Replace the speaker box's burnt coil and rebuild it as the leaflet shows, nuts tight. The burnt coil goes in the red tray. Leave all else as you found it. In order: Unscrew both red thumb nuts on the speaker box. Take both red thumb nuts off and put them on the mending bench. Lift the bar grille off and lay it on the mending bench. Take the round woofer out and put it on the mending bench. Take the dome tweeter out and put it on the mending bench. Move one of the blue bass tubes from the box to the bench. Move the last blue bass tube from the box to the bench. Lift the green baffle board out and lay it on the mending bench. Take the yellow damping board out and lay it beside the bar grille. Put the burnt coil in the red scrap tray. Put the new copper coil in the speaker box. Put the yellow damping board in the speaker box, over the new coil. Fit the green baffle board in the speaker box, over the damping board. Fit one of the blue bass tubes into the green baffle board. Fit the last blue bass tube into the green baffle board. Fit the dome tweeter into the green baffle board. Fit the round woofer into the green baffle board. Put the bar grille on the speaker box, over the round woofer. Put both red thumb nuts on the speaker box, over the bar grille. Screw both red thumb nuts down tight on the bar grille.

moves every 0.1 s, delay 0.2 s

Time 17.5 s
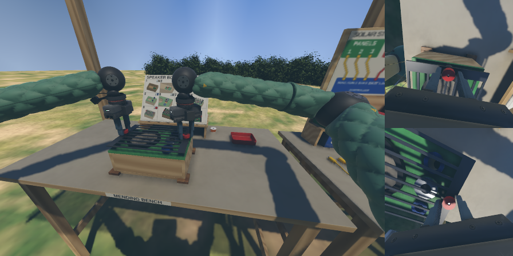C525 R494565367500600500596500528036e617527344 L427565377500600500540500591036e327536305

R501499499500556500500 L501499499500556500500
R501498499501555500500e499483495 L501498499500555500500
R501498499501556500500 L501498499500556500500
R501498499500556501500 L501498499500556500500e502505505
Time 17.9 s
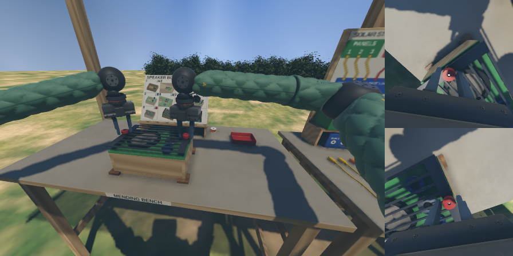C525 R494565367501600500585500448036e617519341 L427565377500600500595500532036e327538306

R501499498500555501500 L501499499500555501500
R501498499500556500500e497482494 L501498499500556501500
R501499499500555500500 L501498499500555500500
R501498499501556500500e495481493 L500498499500556500500e500505504
